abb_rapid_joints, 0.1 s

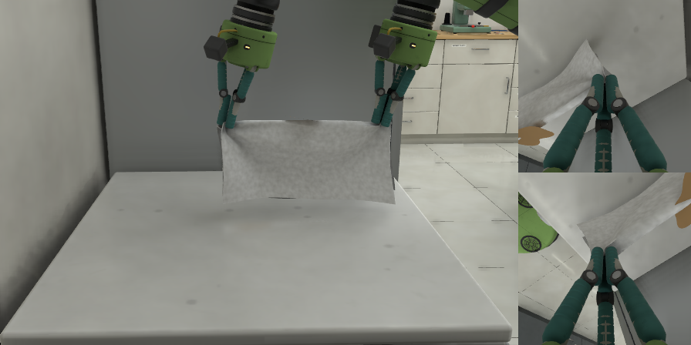R joints 103 -14 -81 72 -89 89 -48, 425 199 1005, 17 16 -97, 68 69 24, 5. L joints -51 141 41 70 112 -75 -26, 593 373 1005, 19 17 -97, 67 70 25, 4. Torso joints 651. Camera -81 1005 1199, 66 -69 -29, -72 -69 0
T_ROB_R: MoveAbsJ [103.1,-14.5,-81.2,71.5,-89.1,89.2,-48.2], vmax, fine, tool0;
T_ROB_R: g_MoveTo 4.6;
T_ROB_L: MoveAbsJ [-51.2,141.4,41.4,69.7,112.4,-74.8,-25.8], vmax, fine, tool0;
T_ROB_L: g_MoveTo 4.1;
Set_torso [651.4];

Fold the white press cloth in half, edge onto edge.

T_ROB_R: MoveAbsJ [106.4,-18.8,-80.4,58.8,-88.4,91.9,-69.0], vmax, fine, tool0;
T_ROB_R: g_MoveTo 0.0;
T_ROB_L: MoveAbsJ [-47.3,137.8,40.0,68.3,113.6,-76.8,-18.6], vmax, fine, tool0;
T_ROB_L: g_MoveTo 0.0;
